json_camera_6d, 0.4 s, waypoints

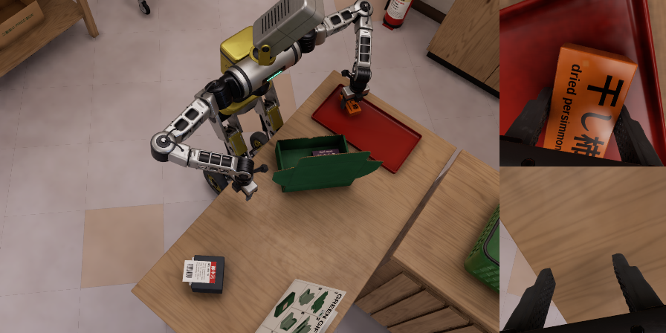R -28 97 1712, -5 44 90, 64 70 -31, 60. L 452 -283 1984, -5 44 89, 94 -29 20, 60. Base. Camera 2448, 5 -44 -90
{"right": {"position": [-0.028, 0.097, 1.712], "rotation": [0.763, -0.562, 0.319, 0.644, 0.700, -0.307], "gripper": 0.060}, "left": {"position": [0.452, -0.283, 1.984], "rotation": [-0.346, -0.847, 0.402, 0.937, -0.290, 0.196], "gripper": 0.060}, "base": [0.000, 0.000, 0.000]}

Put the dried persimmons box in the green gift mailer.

{"right": {"position": [-0.028, 0.097, 1.712], "rotation": [0.763, -0.562, 0.319, 0.644, 0.700, -0.307], "gripper": 0.060}, "left": {"position": [0.453, -0.291, 1.971], "rotation": [-0.348, -0.847, 0.401, 0.936, -0.291, 0.197], "gripper": 0.048}, "base": [0.000, 0.000, 0.000]}
